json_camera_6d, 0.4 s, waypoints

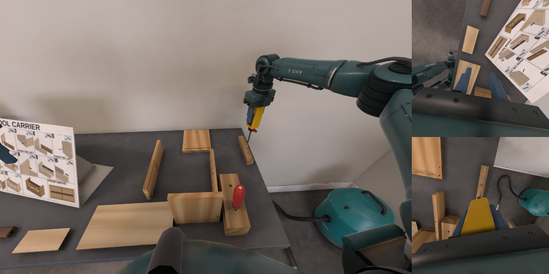R 204 -80 618, 0 76 65, 89 -29 34, 42. L -479 70 337, 0 77 64, -16 -63 76, 40. Base. Head -11 40. Camera 552, 0 -77 -64
{"right": {"position": [0.204, -0.080, 0.618], "rotation": [-0.451, -0.580, 0.679, 0.893, -0.292, 0.343], "gripper": 0.042}, "left": {"position": [-0.479, 0.070, 0.337], "rotation": [-0.988, 0.103, -0.116, -0.155, -0.631, 0.760], "gripper": 0.040}, "base": [0.000, 0.000, 0.000], "head": [-0.198, 0.699]}

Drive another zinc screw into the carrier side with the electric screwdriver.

{"right": {"position": [0.203, -0.099, 0.600], "rotation": [-0.451, -0.581, 0.678, 0.893, -0.289, 0.346], "gripper": 0.032}, "left": {"position": [-0.479, 0.070, 0.337], "rotation": [-0.988, 0.103, -0.116, -0.155, -0.632, 0.760], "gripper": 0.040}, "base": [0.000, 0.000, 0.000], "head": [-0.196, 0.700]}
